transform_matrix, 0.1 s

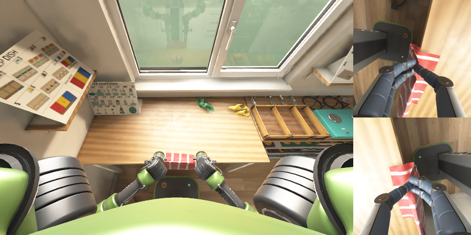R 252 -142 891, -1 0 -100, -99 11 1, 0, tips 0 -5 144, 12 2 145, -12 5 146. L 250 98 891, -2 0 -100, 99 10 -2, 0, tips 0 11 145, 12 -1 145, -12 0 146. Base. Head 0 58. Camera 99 0 1708, 53 0 -85, 0 -100 0
right matrix: -0.114 -0.993 -0.012 0.252 -0.994 0.114 -0.004 -0.142 0.005 0.011 -1.000 0.891; gripper: 0.000; thumb: 0.000 -0.005 0.144; index: 0.012 0.002 0.145; middle: -0.012 0.005 0.146
left matrix: -0.098 0.995 -0.022 0.250 0.995 0.098 -0.004 0.098 -0.001 -0.022 -1.000 0.891; gripper: 0.000; thumb: 0.000 0.011 0.145; index: 0.012 -0.001 0.145; middle: -0.012 0.000 0.146
base: 0.000 0.000 0.000
head: -0.001 1.013

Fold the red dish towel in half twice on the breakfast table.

right matrix: -0.114 -0.993 -0.012 0.272 -0.993 0.114 -0.002 -0.143 0.004 0.012 -1.000 0.862; thumb: 0.000 0.022 0.127; index: 0.012 -0.017 0.134; middle: -0.012 -0.018 0.133
left matrix: -0.098 0.995 -0.021 0.270 0.995 0.098 -0.006 0.098 -0.004 -0.022 -1.000 0.861; thumb: 0.000 -0.016 0.128; index: 0.012 0.020 0.134; middle: -0.012 0.023 0.133
